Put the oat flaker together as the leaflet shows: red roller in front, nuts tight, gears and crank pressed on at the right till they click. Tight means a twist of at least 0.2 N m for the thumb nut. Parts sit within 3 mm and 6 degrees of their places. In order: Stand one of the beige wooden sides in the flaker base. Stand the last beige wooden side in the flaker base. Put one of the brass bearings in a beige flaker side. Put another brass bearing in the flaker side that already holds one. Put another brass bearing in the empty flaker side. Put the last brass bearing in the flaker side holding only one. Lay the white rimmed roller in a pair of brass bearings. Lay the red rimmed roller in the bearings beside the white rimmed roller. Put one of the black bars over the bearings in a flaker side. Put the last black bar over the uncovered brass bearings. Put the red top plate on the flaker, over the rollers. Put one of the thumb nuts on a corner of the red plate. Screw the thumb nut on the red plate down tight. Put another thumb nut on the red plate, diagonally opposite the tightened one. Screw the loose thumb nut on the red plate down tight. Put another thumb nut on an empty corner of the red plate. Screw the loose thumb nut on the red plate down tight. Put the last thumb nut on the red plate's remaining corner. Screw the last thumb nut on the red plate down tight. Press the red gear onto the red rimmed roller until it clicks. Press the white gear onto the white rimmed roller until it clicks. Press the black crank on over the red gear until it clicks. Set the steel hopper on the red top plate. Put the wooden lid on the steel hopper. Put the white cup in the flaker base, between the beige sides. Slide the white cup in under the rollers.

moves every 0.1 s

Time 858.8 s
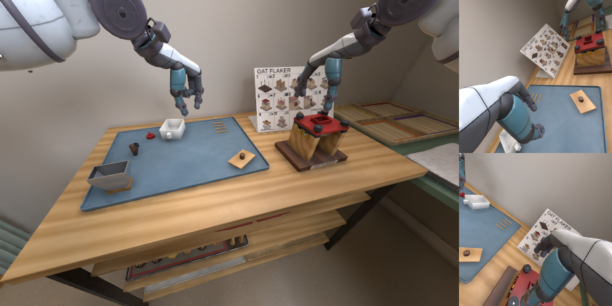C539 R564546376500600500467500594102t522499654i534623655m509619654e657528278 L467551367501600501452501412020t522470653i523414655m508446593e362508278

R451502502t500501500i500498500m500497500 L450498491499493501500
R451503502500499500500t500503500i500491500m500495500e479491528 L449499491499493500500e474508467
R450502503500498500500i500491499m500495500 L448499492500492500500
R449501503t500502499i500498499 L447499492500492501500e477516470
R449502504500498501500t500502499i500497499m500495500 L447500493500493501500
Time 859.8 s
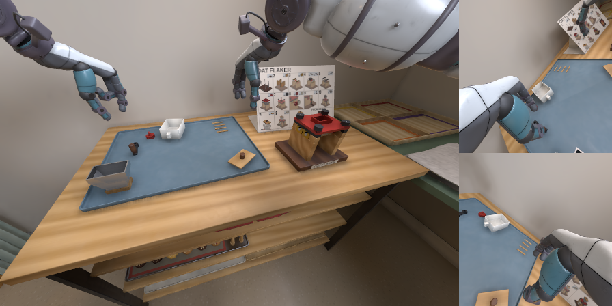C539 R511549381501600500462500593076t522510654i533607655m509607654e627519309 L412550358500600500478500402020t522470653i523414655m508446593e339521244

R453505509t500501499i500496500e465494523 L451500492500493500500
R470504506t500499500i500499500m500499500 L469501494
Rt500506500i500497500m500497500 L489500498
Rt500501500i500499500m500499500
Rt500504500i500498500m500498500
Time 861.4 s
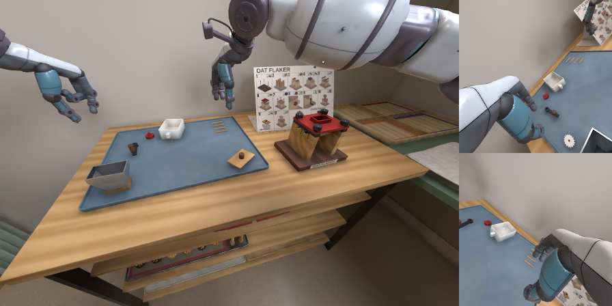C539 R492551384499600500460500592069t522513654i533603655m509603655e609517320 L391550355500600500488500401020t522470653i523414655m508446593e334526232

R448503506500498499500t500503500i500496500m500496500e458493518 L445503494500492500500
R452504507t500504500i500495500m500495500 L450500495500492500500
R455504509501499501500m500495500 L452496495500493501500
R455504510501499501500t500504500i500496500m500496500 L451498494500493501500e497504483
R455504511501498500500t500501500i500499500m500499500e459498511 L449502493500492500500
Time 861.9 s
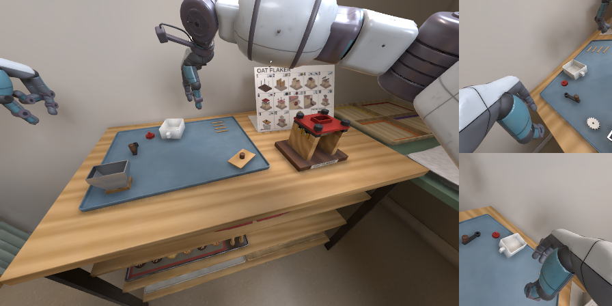C539 R467552388500600499458500591059t522518654i533597655m509597655e587515328 L364550352500600500502500400020t522470653i523414655m508446593e332530221

R453504509501498500500t500507499i500496500m500496499 L454501494500493500500
R453505508t500501500i500499500m500499500 L462500496500495501500
R455507509501499501500t500504500i500497500m500497500e458502507 L473500498500496501500
R457509510t499499500i500501500m500501500 L482501498500497501500e498506497
R459513509501499500500 L491500498
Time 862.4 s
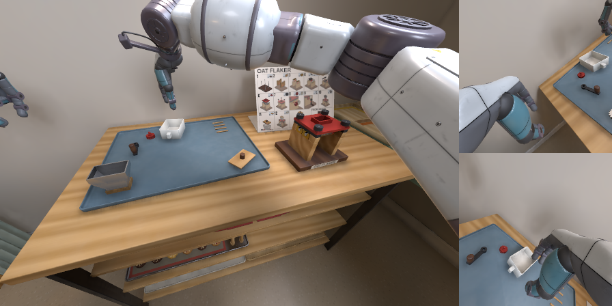C539 R443556393500600500456500590052t522522653i533594655m509594654e564516333 L347551350500600500511500401020t522470653i523414655m508446593e331533217

R460519509
R460525509t500499500
R460528510
R460532511e458517500
R460534512
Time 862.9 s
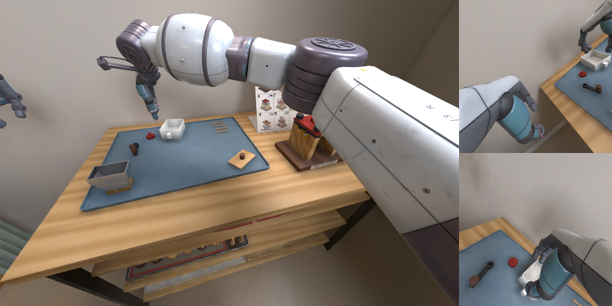C539 R421569398501600499455501589054t521521653i533596655m509595654e541523334 L346551350500600500511500401020t522470653i523414655m508446593e331534217

R465531513
R472525512e468514496
R482518509 Le500498499
R488511505
R495504503
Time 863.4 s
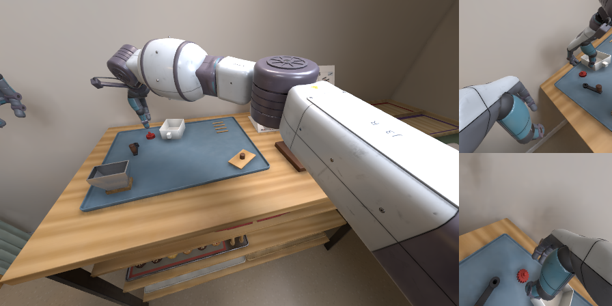C539 R408581403501600500455501589055t521521653i533596655m509596654e525530331 L346551350500600500511500401020t522470653i523414655m508446593e331534217

hold
hold
L500500500
hold
hold
hold
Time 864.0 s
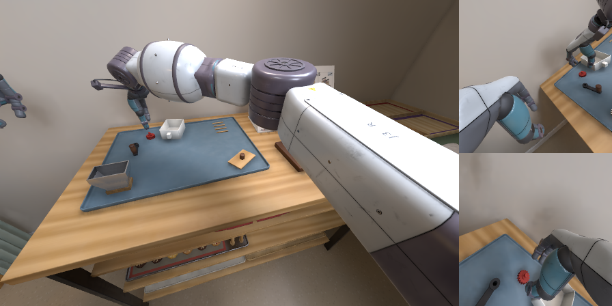C539 R407581403500600500455500589055t521521653i533596655m509596654e525530331 L346551349500600500511500401020t522470653i523414655m508446593e331534217

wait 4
R501500500 L501499500
L502499500
hold
hold
R500500500
hold
R500502500
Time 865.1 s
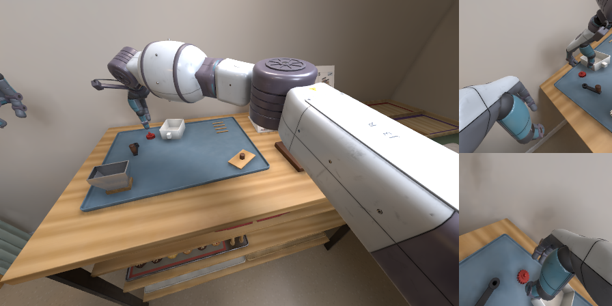C539 R408581403500600500455500589055t521521653i533596655m509596654e525530332 L346551349500600500511500401020t522470653i523414655m508446593e331534217

R499504501
R499506501
R499506501
R499506500
R499506500
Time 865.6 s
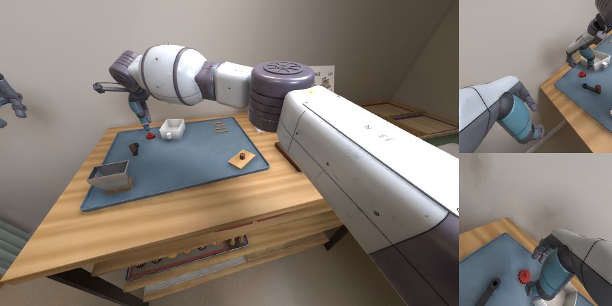C539 R407584404500600500455500589055t521521653i533596655m509596654e524532332 L346551349500600500511500401020t522470653i523414655m508446593e331534217

R500506500
R500506501
R499506501
R499506500
R499505500
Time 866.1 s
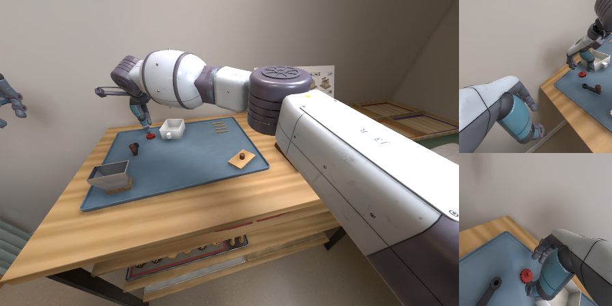C539 R407587404500600500455500589055t521521653i533596655m509596654e524534332 L346551349500600500511500401020t522470653i523414655m508446593e331534217

R499505500
R499505500
R500506500
R500506500
R500506500
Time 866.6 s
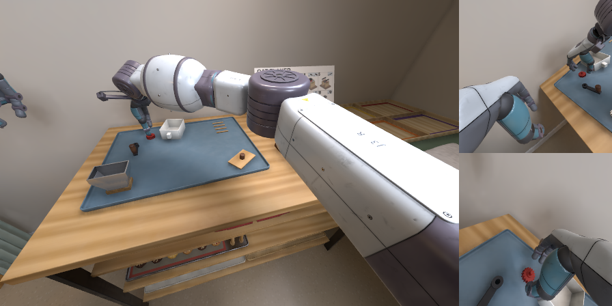C539 R407590404500600500455500589055t521521653i533596655m509596654e524535332 L346551349500600500511500401020t522470653i523414655m508446593e331534217

R500506500
R500507500
R500507500
R500506500
R499505500
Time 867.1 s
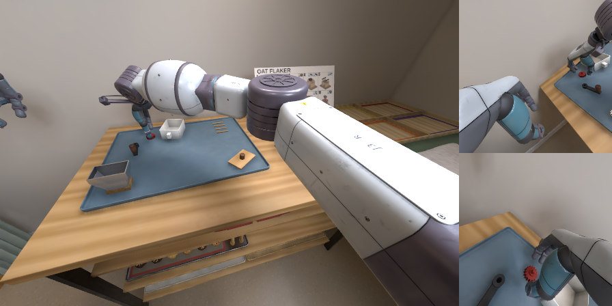C539 R406594404500600500455500589055t521521653i533596655m509596654e524537332 L346551349500600500511500401020t522470653i523414655m508446593e331534217

R499505500
R500506499
R500506500
R500505500
R500503500
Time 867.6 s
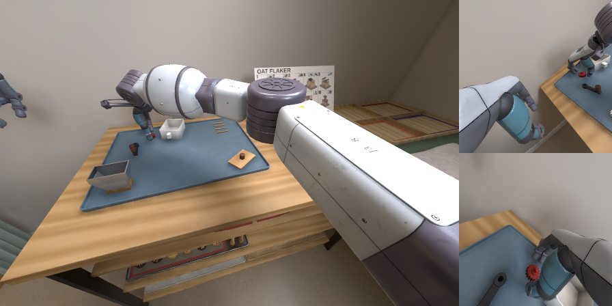C539 R406596404500600500455500589055t521521653i533596655m509596654e524539332 L346551349500600500511500401020t522470653i523414655m508446593e331534217

R500502500
hold
hold
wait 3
Ri500499500e500496500
Rt500501500m500499500
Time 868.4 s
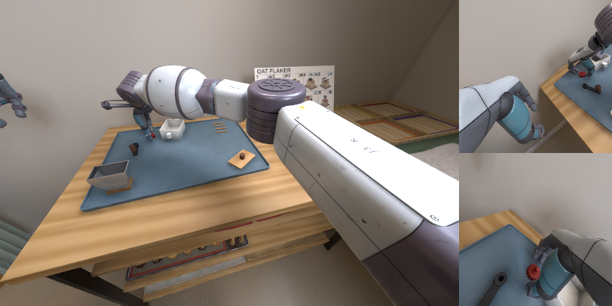C539 R406597404500600500455500589054t521521653i533596655m509596654e524539332 L346551349500600500511500401020t522470653i523414655m508446593e331534217

R500500500i501500500m500501500
Rt500504500i500498500m500499500
R500501500t500501500i500499500m501500500
R501502500t500502500m500499500
Rt500506499i500496499m500497499
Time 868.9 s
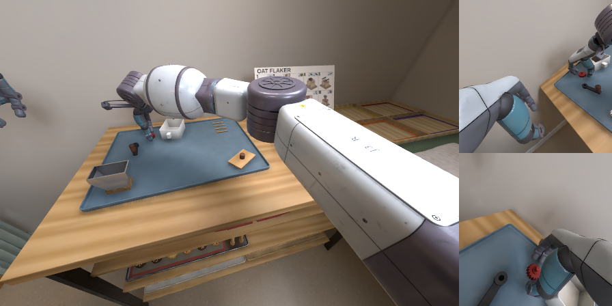C539 R406597404500600500455500589051t521523653i533594655m509595654e524538332 L346550349500600500511500401020t522470653i523414655m508446593e331534217

R500501501t500501500i500498500m500498500
Rt500502500m500499500
R500501500t500497501m500499501
Rt500498500
hold
hold
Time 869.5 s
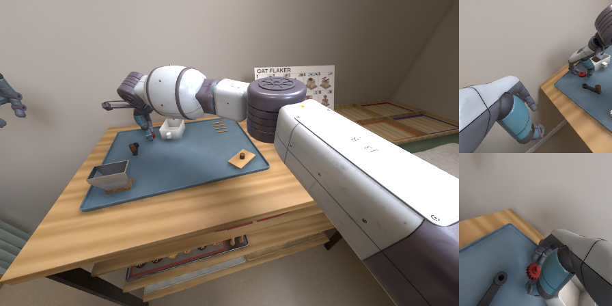C539 R406598404500600500455500589048t521524653i534592655m509592654e524538332 L346550349500600500511500401020t522470653i523414655m508446593e331534217

hold
Rt500503500i500497500m500497500
Rt500505500i500495500m500495500
Ri500495500m500495500
Rt500504500i500495500m500495500
Rt500503500i500495500m500495500
Rt500503500i500495500m500495500
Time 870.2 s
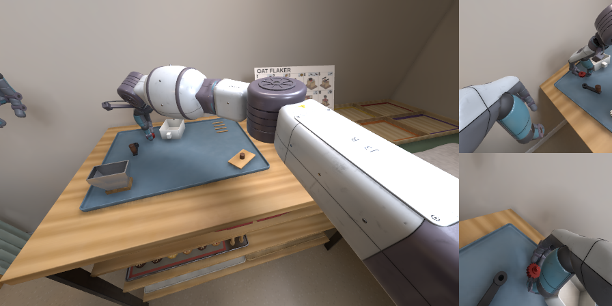C539 R406597404500600500455500589035t521529653i533585655m509585655e524538332 L346550349500600500511500401020t522470653i523414655m508446593e331534217

Rt500504500i500495500m500495500
Rt500504500i500495500m500495500
Rt500504500i500495500m500495500
Rt500501500i500499500m500499500
Rt500509498i500497499m500497498
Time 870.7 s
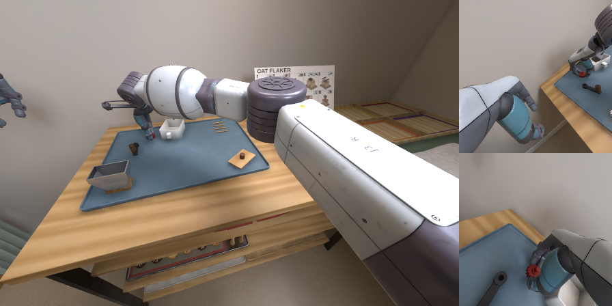C539 R406597404500600500455500589028t522531654i534580655m509580655e524538332 L346550349500600500511500401020t522470653i523414655m508446593e331534217

Rt501516496i499494498m500494497
Rt502519495i499491497m500491496
hold
Rm499491497
Rt501513497i499494499m499493498
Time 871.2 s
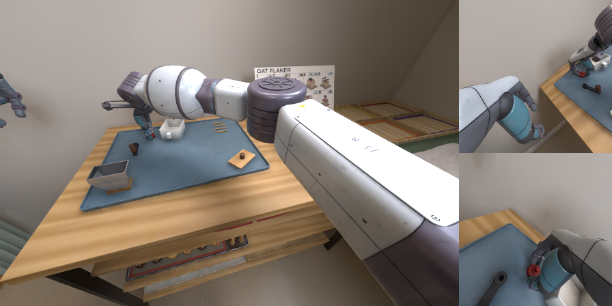C539 R406597404500600500455500589025t522533653i534578654m509580654e524538332 L346550349500600500511500401020t522470653i523414655m508446593e331534217

hold
hold
hold
R500499500
R500498500
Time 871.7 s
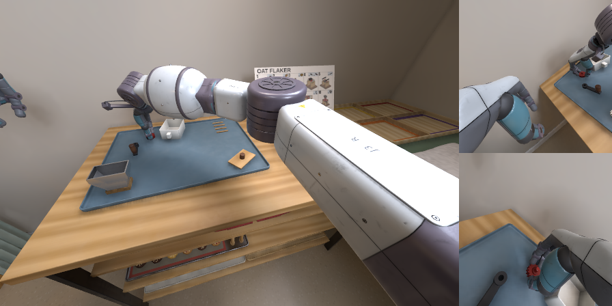C539 R406597404500600500455500589026t521533653i534579655m509580654e524538332 L346550349500600500511500401020t522470653i523414655m508446593e331534217

R500496500
R500493500
R500491500
R501491500
R500492500
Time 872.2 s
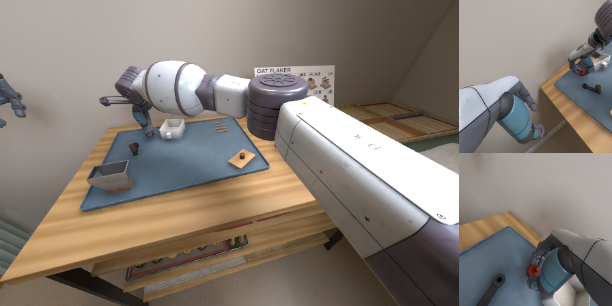C539 R407593404500600500455500589026t521533653i534579655m509580654e524537332 L346550349500600500511500401020t522470653i523414655m508446593e331534217

R500493500
R500495500
R500496500
hold
hold
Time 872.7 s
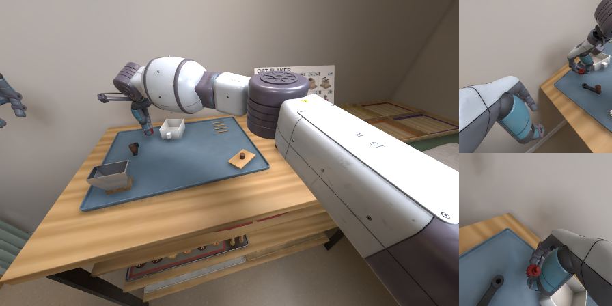C539 R407591404500600500455500589026t521533653i534579655m509580654e524536332 L346550349500600500511500401020t522470653i523414655m508446593e331534217

hold
Lt505498500i499495501m500500501
Lt533484498i500472500m499501518
Lt558459483i504437487m497464555
Lt558437463i511429474m497399553
Lt528426447i510446472m499375516
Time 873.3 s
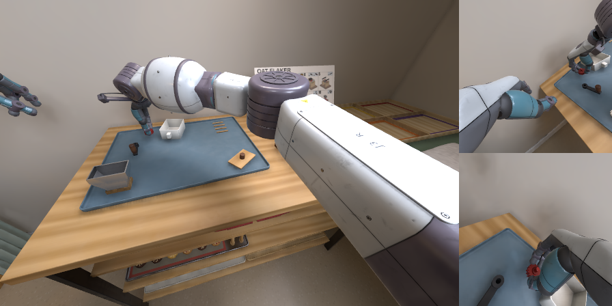C539 R407591404500600500455500589026t521533653i534579655m509580654e524536332 L346550349500600500511500401038t587422630i529345639m505382657e331534217

Lt494438452i510473480m501406482
Lt483465473i506489490m501461478
Lt488488492i503500501m500492493
Lt497508508i494528522m499524514
Lt493526515i489567533m499582519
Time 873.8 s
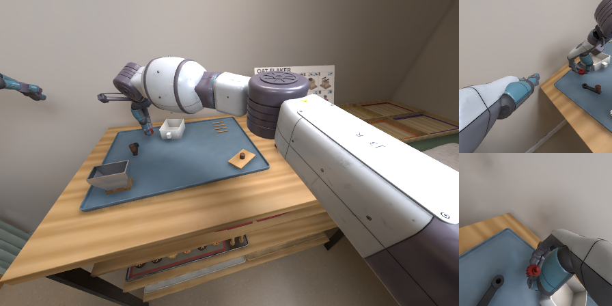C539 R406591404500600500455500589026t521533653i534579655m509580654e524536332 L346550349500600500511500401021t575379599i532344639m506333643e331534217

Lt480543515i490596524m501618480
Lt464553502i497583507m503596449
Lt464546492i501550496m502545448
Lt476530494i502520495
Lt489512495i500504499m501503491
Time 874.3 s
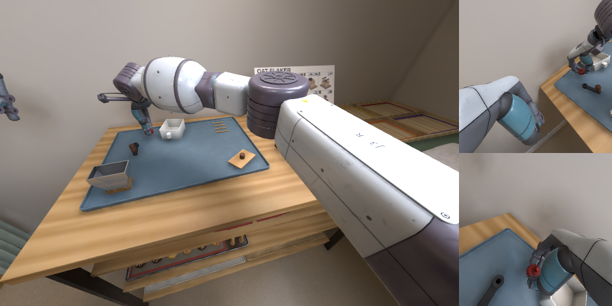C539 R406591404500600500455500589026t521533653i534579655m509580654e524536332 L346550349500600500511500401000t535446606i526438654m508445598e331534217

Lt494501495i501504499m500500494
R501497500 Lt498500497
R502491499
R504482498 Lt498500497
R506473496e508483500 Lt499499497
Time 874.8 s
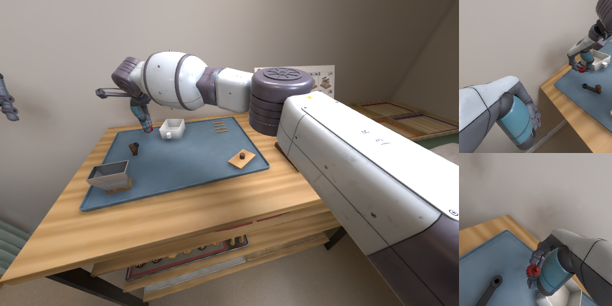C539 R408586403500600500455500589026t521533653i534579655m509580654e525534332 L346550349500600500511500401000t531447602i526439654m508445593e331534217

R510464495 Lt499499497
R513457494t502514497i499493498
R517460495499500500500t502513497e517478501 Lt499499499
R519468495498501501500t502515496i498492497m500492497 Le500500500
R523478495497502501500t502517496 L503500501
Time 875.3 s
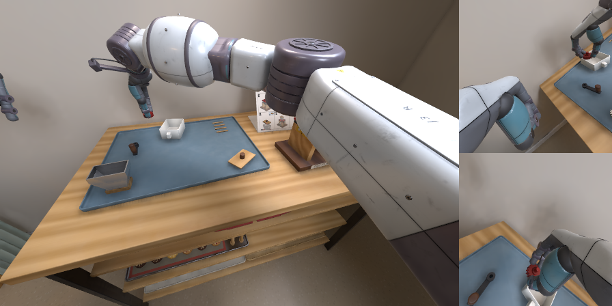C539 R416568400499600499456500590025t522533653i533578654m509579654e534523332 L346550349500600500511500401000t530446600i526439654m508445593e331534217

R526480495497502502500t502519495i498491497m500491497 L508499502
R530485494496502502500 L516501501
R533484492495503503500 L525498502500499500500
R537485490495503502500 L535497502
R541486489495503502500e543495500 L543496503
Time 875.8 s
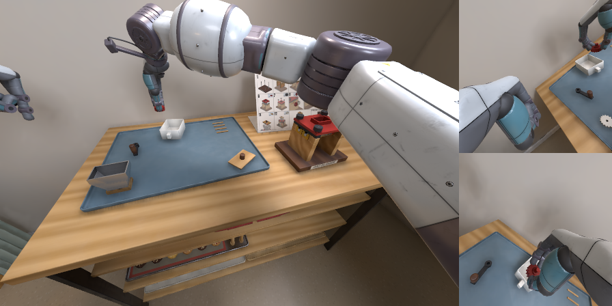C539 R433559396495600493460504592025t522533653i533578654m509579654e551520334 L359550350500600500512500401000t529446600i526439654m508445593e332533219

R543489489496503502500 L548496504
R544491489495503503500 L549498505500499500500e504490517
R546492489495503502500e546500495 L547499505
R549492488495503502500 L547498505
R551491487495502502500t500508498i500496500m499495499e549499490 L547499504
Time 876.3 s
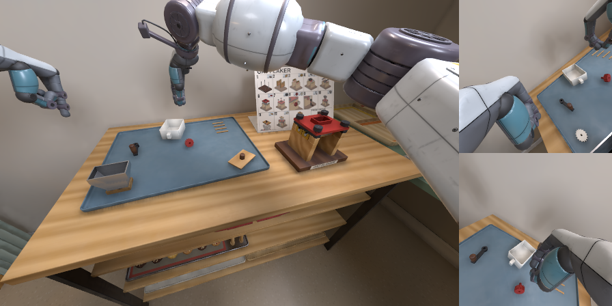C539 R457554389489599487465509593000t524551648i532570652m509571652e576520332 L384549353500600501513501401000t529446600i526439654m508445593e334528229

R552492488495502502500i500497500 L547500503499499499500e507491523
R487502503501500499500t498488505i502506503m500503503 L488499499500500500500
R465505508t498491505i502503502m501501503
Rt499495504i501501502m501500503
Rt499503501i500496500m500496500
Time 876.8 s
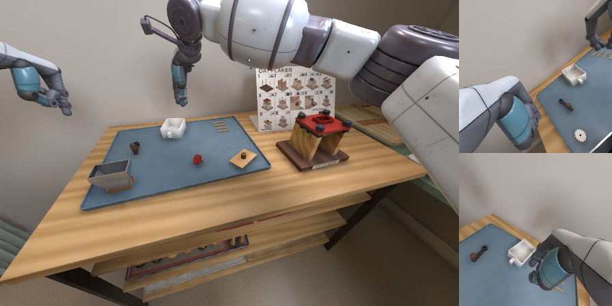C539 R457554389490599487465509593007t522544653i534571655m509570655e581519331 L384549353500600500513500401000t529446600i526439654m508445593e336528230

Rt500506500i500495500m500495500
Rt500506500i500495500m500495500
Rt500505500i500495500
Rt500506498i499497499m500497498
Rt501513496i499494498m499493497
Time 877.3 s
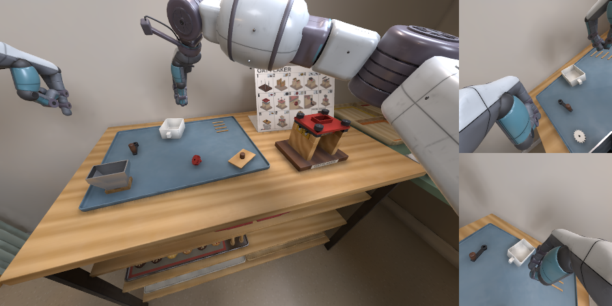C539 R456553389490599487465509593000t521551653i533565654m509564654e579519331 L384548353500600500513501401000t529446600i526439654m508445593e335528230

Rt502519493i498491497m499491496
Ri498491497
Ri498492497
Rt501512496i499494498m499495497
hold
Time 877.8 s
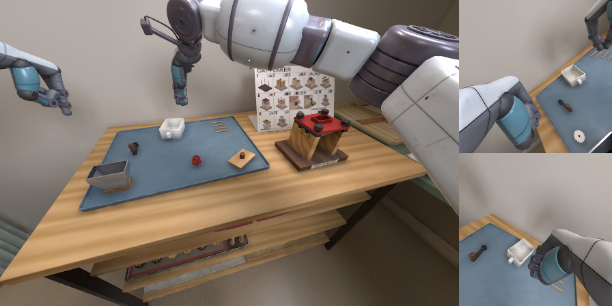C539 R456553389490599487466509593000t522553653i534564654m509563654e578519331 L384548353500600501513501401000t529446600i526439654m508445593e334528230

hold
Rt501511496i498495498
hold
Rm500495498
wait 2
Rt501510497i499495498m499495498
Rm499496498
Rt501509497
Rt501507497i499496498m500497498
hold
Rt501511496i499495498m500495497
Rt502518493i498492497m499492496
hold
Rt502516494m499493496 Lt500499503i499496501
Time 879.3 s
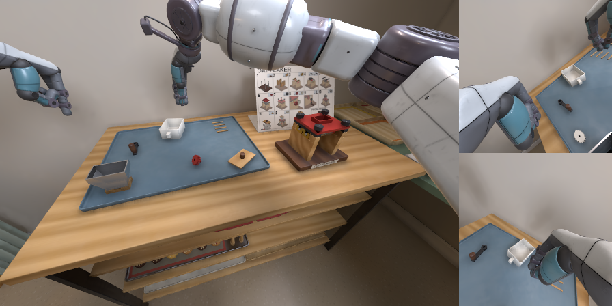C539 R456553389490599487466509593000t522554652i534564654m509563654e578519331 L383548353500600501513501401000t529446600i526439654m508445593e334528230

Lt499502522i497478505
Lt496523547i496456504
Lt493559549i497443500
Lt494564529i499458497
Lt497541507i500470494
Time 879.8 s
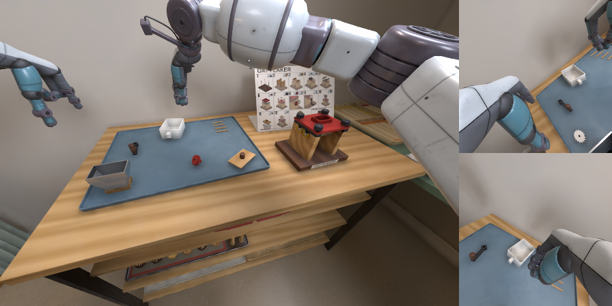C539 R456553389490599487466509593000t522554652i534564654m509563654e578519331 L383548353500600501513501401069t522503655i522381656m508445593e334528230

Lt499518497
Lt499507498i499492497
hold
hold
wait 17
R502500500499501501500
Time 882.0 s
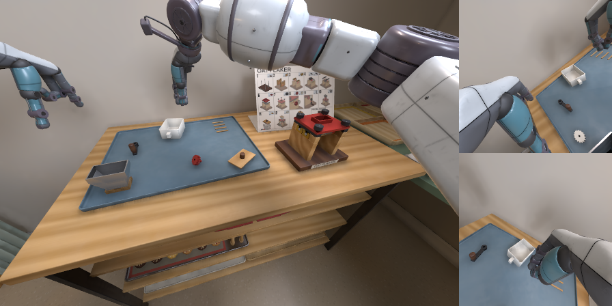C539 R456553389490599487466509593000t522554652i534564654m509563654e578519331 L383548353500600501513501401083t521513652i521376654m508445593e334528230

R504500500498503502500t501513496i498494498m500495498
R508499500497505503500t500503498i499500499m500501499
R511498500495507503500t500497500i500502500m500503500
R515497502494510504500t500492500i500506500m500507500
R518498504493512504500t500495501i500502500m500503501 L501500500t500497501i500498500
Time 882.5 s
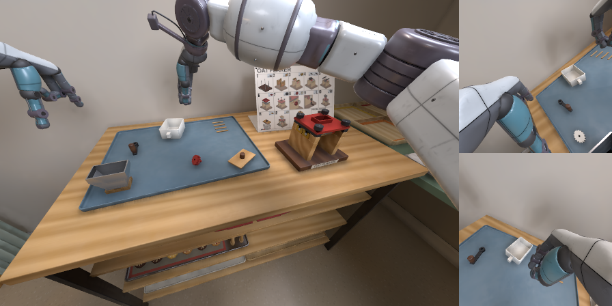C539 R461553389483597482475513596000t522551652i534567654m509566654e582520331 L383548353500600501513501401083t521513652i521376654m508445593e334528230

R519499504492513505500t500494501i500505500m500505501 L505500501500499500500
R518500503492512505500 L510500501t500494501i500502500
R519500501492512505500t500494500i500506500m500506500e515501496 L518500502500498500500t500493502i500505502m500500499
R519499500492512505500t500498500i500502500m500501500 L525501502500496500500t500499500i500503500
R519497500492513505500t500496500i500504500m500504500 L533502502500495500500t500498500i500503500
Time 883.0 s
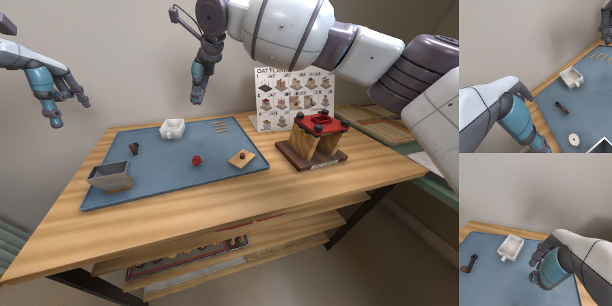C539 R470552390469591474496526596010t521543653i534573654m509573654e590522329 L390548354500600501517501401074t521507654i522379655m508445593e335526234

R519499500492512505500t500498500i500502500m500502500 L538503502500495500500t500499500i500503500
R519498501492512505500t500495500i500505500m500505500 L538504501499495500500t500487502i500513502m500501497
R518499500492512504500t500498500i500501500m500501500 L538505499500494500500t500499500i500503500m500500501e510490523
R518498500492512504500t500496500i500504500m500504500e514502495 L539506499500494500500t500498499i500502499m500500501
R518498500492512505500t500498500i500502500m500502500 L538507500500494500500t500498499i500499499
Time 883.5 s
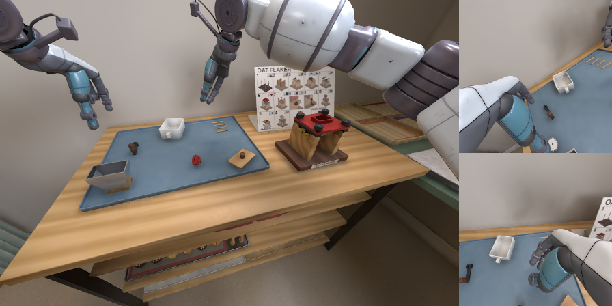C539 R479551390455584470514540590017t521539653i534577654m509577654e598524327 L410550354500600500527501404066t521502654i522386655m508446592e340521246

R518496501492512505500t500495500i500505500m500505500 L539508501500495500500t500493499i500503500
R518499501492512505500t500498500i500501500m500501500 L538510501499495500500t500491500i500505500e515490528
R518500501493512505500t500496500i500504500m500504500e516502493 L538510501499495500500t500492500
R519500501492512505500t500498500i500502500m500502500 L536510501500494500500t500497500i500505500
R519498501492512505500t500495500i500505500m500505500 L535510502500494500500t500497500i500505500
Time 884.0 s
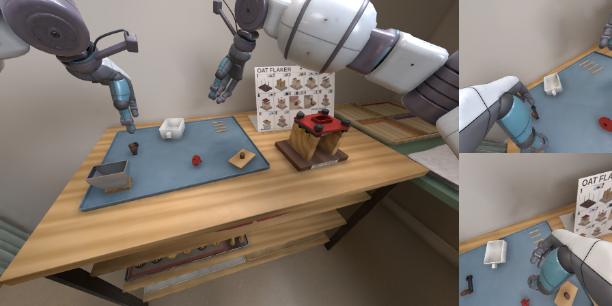C539 R488549390440574471529554579028t521534653i534582654m509582654e606526323 L430555354500600500537500407053t522491654i522391655m508445593e348517261

R518501500492513505500t500493500i500507500m500507500 L533513502500495500500t500496500i500506500
R517500501492513505500t500490500i500510500m500510500 L532513503500495500500t500493500
R517499501492512504500t500489500i500511500m500511500 L531513503500495500500t500491500i500505500e520495527
R517498500492511504500 L530516502500496500500t500497500i500505500
R518498499493512505500 L529519502500496500500t500497500i500505500
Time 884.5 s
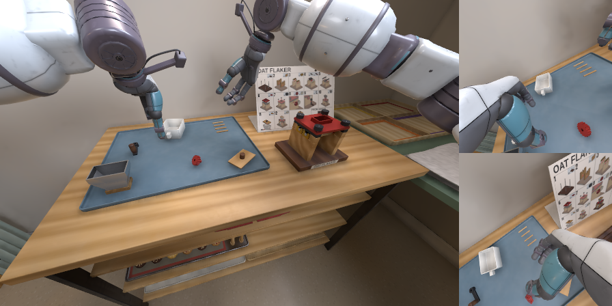C539 R497549391428565476540568562053t521522653i534595654m509595654e614529320 L447563356500600500545500411041t522483654i522399655m508445593e358515276

R518499499492512505500 L529524502499496500500t500497500i500505500
R519499500492512505500 L529525502500496500500e522502525
R518499500492512505500e515502491 L528527501500496500500t500493499i500508499m500500499
R518499500493512505500 L527525500500496500500t500500499i500501500m501500500
R516498499493511504500 L524523500500496500500t500501500e521507522
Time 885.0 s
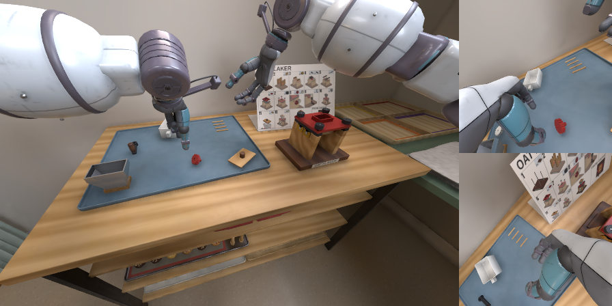C539 R506546391417555485545579542056t521520653i534596654m509596654e622529315 L462574356500600500552500415031t522478653i522407654m508446592e369516289

R514499499494509504500 L520520500500497500500t500502500m500500501
R509500499496506503500 L514516501500498500500
R506502499497504501500 L509512502
R502500500 L504506502500499500500
hold
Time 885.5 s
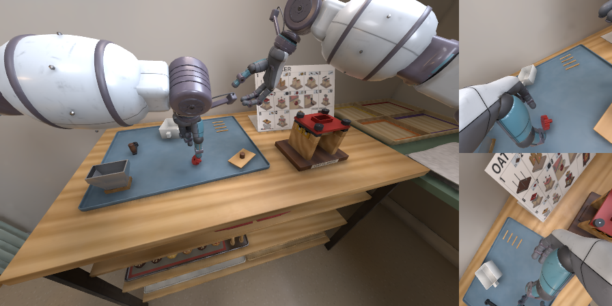C539 R511547391414550491545583531056t521520653i534596654m509596654e626531312 L469583357500600500555500417034t522480653i522405655m508446593e376520295

hold
hold
hold
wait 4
L500501501
L499502501
